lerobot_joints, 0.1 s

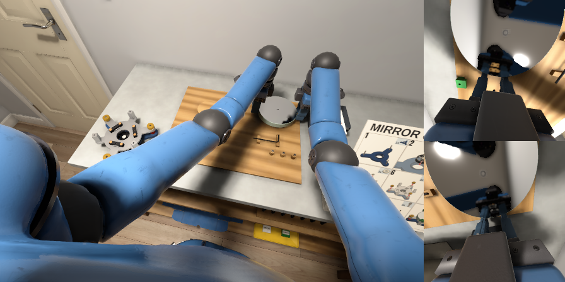R joints -7 56 47 -1 -103 -89, 716 -145 35, 0 -2 -100, 100 10 0, 30. L joints -17 58 43 -1 -101 -68, 699 31 35, 0 2 -100, -100 -10 0, 30. Torso joints 589. Base. Camera 98 22 642, 53 17 -83, 31 -95 0
{"right_j1.pos": -6.6, "right_j2.pos": 56.2, "right_j3.pos": 47.1, "right_j4.pos": -1.0, "right_j5.pos": -103.3, "right_j6.pos": -89.3, "right_grip.pos": 32, "left_j1.pos": -16.9, "left_j2.pos": 58.5, "left_j3.pos": 42.6, "left_j4.pos": -0.8, "left_j5.pos": -101.5, "left_j6.pos": -67.6, "left_grip.pos": 32, "t1.pos": 588.6, "forward.pos": 0.0, "left.pos": 0.0, "turn_left.pos": 0.0}

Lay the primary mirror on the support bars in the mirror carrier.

{"right_j1.pos": -7.2, "right_j2.pos": 55.7, "right_j3.pos": 47.9, "right_j4.pos": -0.1, "right_j5.pos": -103.3, "right_j6.pos": -88.4, "right_grip.pos": 32, "left_j1.pos": -17.5, "left_j2.pos": 58.0, "left_j3.pos": 43.1, "left_j4.pos": 0.0, "left_j5.pos": -100.9, "left_j6.pos": -66.9, "left_grip.pos": 32, "t1.pos": 607.0, "forward.pos": 0.0, "left.pos": 0.1, "turn_left.pos": 0.0}
